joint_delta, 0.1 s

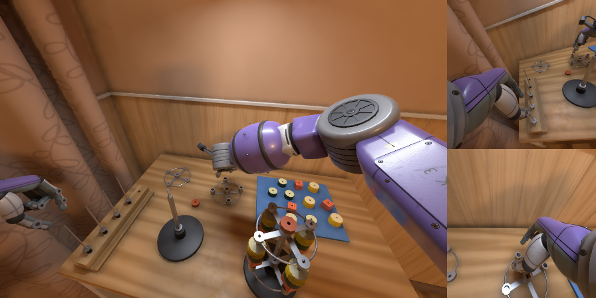R joints 108 7 -127 77 -125 57 -42, 608 1 83, 24 29 -93, 78 -62 0, 28, tips 15 17 124, 15 76 125, 6 44 74, -10 41 66. L joints -16 58 50 128 78 -81 23, 328 376 210, 0 -26 -97, -100 -6 1, 17, tips 15 -25 125, 16 -69 125, 6 -44 74, -10 -40 66. Torso joints 520. Base. Camera 115 0 533, 82 0 -57, 0 -100 0

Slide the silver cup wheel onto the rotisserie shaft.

R490540533570458549522500t500499500i500499500m500500500r500500500 L501500502501501499501501t500500500i500500500m500500500r500500500 B500500500
